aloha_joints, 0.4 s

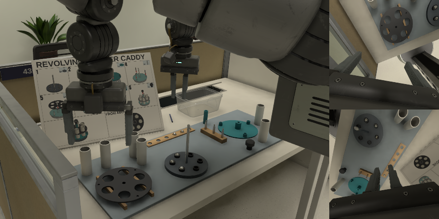R joints 105 7 -119 90 -63 16 49, 542 -79 945, -1 0 -100, 83 55 0, 22. L joints 113 37 -126 122 -62 5 125, 451 271 955, 0 0 -100, -71 -71 0, 110. Torso joints 751. Base. Camera -41 581 1268, 64 -66 -39, -71 -70 3
[1.974, 0.639, -2.195, 2.122, -1.088, 0.088, 2.189, 1.00, 1.834, 0.115, -2.072, 1.563, -1.099, 0.272, 0.858, 0.20, 0.751, 0.000, 0.000, 0.000]

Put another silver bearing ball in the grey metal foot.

[1.974, 0.639, -2.195, 2.122, -1.088, 0.088, 2.189, 1.00, 1.743, 0.133, -2.189, 1.336, -1.023, 0.296, 0.538, 0.23, 0.751, 0.000, 0.000, 0.000]
